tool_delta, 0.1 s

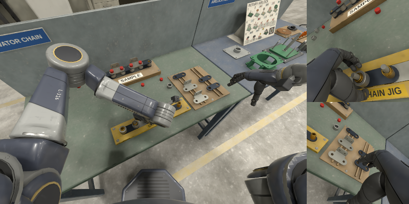R 367 391 326, 0 100 0, -43 0 90, 96, tips 15 -12 123, 21 106 124, 4 106 125, -13 107 122, -28 104 102. L -34 545 288, 1 100 2, 69 1 -73, 49, tips 15 -15 125, 24 -79 125, 6 -79 125, -10 -40 64, -21 -39 59. Base. Head 0 54. Camera 1433, 0 81 58, 100 0 0

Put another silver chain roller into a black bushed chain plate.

R500500500500500500500 L500500495500500500499t500501500i500500500m500500500r500500501l500500500 B500500500
